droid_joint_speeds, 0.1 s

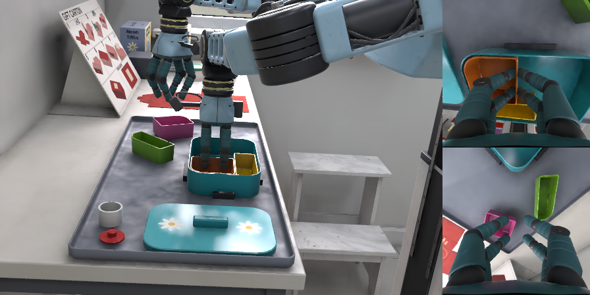R joints 64 43 -67 96 72 -94 5, 504 -189 127, 3 3 -100, 73 69 4, 22, tips 19 -19 130, 19 19 131, -19 19 131, -19 -19 131. L joints 71 12 -96 90 -109 86 -10, 404 -5 40, -1 10 -100, -2 -99 -10, 0, tips 19 7 130, 19 -6 131, -19 -6 131, -19 7 130. Torso joints 783. Base. Camera 447 908 422, -6 -93 -36, -100 4 6

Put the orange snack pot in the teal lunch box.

[0.00, 0.00, 0.00, 0.00, 0.00, 0.00, 0.00, 0.81, 0.000, 0.000, 0.000, 0.000, 0.000, 0.000, 0.000, 0.000, 0.000, 0.000, 0.000, 0.000, -0.02, 0.01, -0.02, -0.01, -0.02, -0.03, -0.01, 1.00, 0.000, 0.000, 0.000, 0.000, 0.000, 0.000, 0.000, 0.000, 0.000, 0.000, 0.000, 0.000, 0.000, 0.000, 0.000, 0.00]
